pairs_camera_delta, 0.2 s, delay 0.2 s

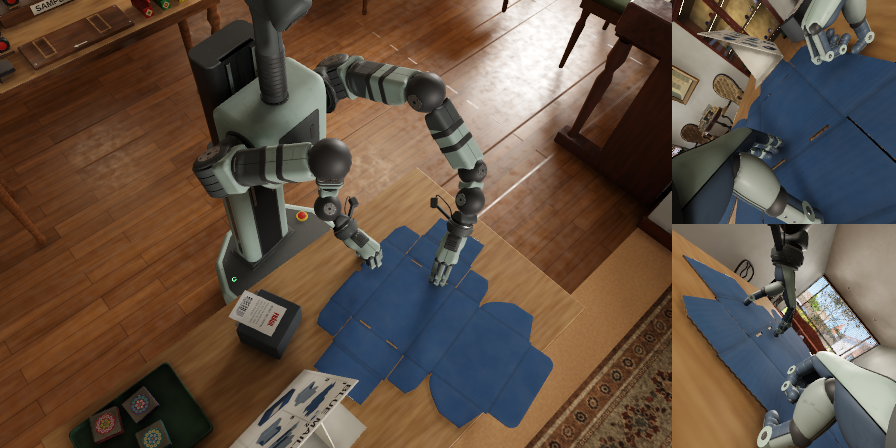R 100 103 1398, 24 68 69, 74 34 -59, 8, tips 13 11 90, 16 27 66, 5 37 63, -8 34 56. L 271 109 1390, -2 56 83, 42 -75 51, 81, tips 13 8 103, 18 -89 104, 3 -90 105, -11 -90 102. Base. Camera 2017, 1 -54 -84

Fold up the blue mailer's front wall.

R: position x=+2 y=+0 z=-3 rotation rx=-0.2 ry=+0.2 rz=-0.1 grip=-1 thumb thumb_x=+0 thumb_y=+1 thumb_z=+0 index index_x=+0 index_y=+0 index_z=+0 middle middle_x=+0 middle_y=+0 middle_z=+0 ring ring_x=+0 ring_y=+0 ring_z=+0 | L: position x=+0 y=+1 z=+3 rotation rx=+0.6 ry=+0.0 rz=+0.1 thumb thumb_x=+1 thumb_y=-2 thumb_z=+0 middle middle_x=+1 middle_y=+3 middle_z=+1 | base forward=+0 left=+0 turn_left=+0.0
